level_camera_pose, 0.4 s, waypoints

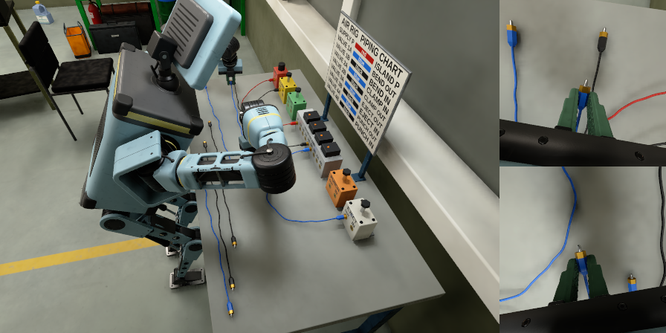R 34 792 732, 9 97 -24, -94 1 -35, 14. L -89 792 1284, -2 96 26, 100 -1 9, 14. Base. Camera 861, 0 74 67, 100 0 0
R508698433509597476406501465014 L478698571498596526600499509014 B500500500

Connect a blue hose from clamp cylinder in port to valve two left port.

R522677447520597483434500425000 L496678565510597524592500461000
